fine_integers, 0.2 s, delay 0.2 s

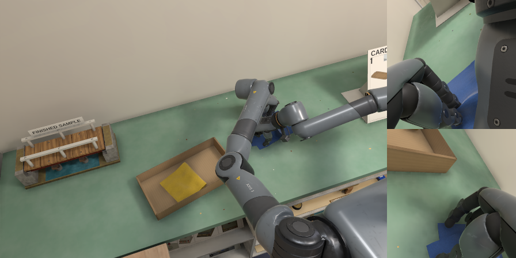R 566 3 22, 1 1 -100, 73 69 1, 24, tips 17 18 124, 26 74 125, 6 43 75, -13 40 67. L 648 -84 47, 0 0 -100, -10 99 0, 0, tips 16 -38 125, 24 -51 125, 6 -52 126, -13 -48 121. Camera -50 464 1027, 60 -19 -77, -38 -92 -7
56604,313,2188,12430,28775,207,2426,1713,1801,12394,2600,7407,12482,560,4345,7459,-1310,4020,6684,64819,-8373,4721,-1605,31327,17,0,1594,-3754,12501,2385,-5146,12518,560,-5248,12619,-1263,-4783,12131

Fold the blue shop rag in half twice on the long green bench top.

56637,374,1566,12430,28778,208,2382,1703,1758,12391,2625,7389,12515,560,4324,7463,-1312,3987,6710,64818,-8370,4722,-1607,31327,18,0,1848,-6015,11703,2296,-3877,12063,560,-4562,12274,-1217,-4779,12130
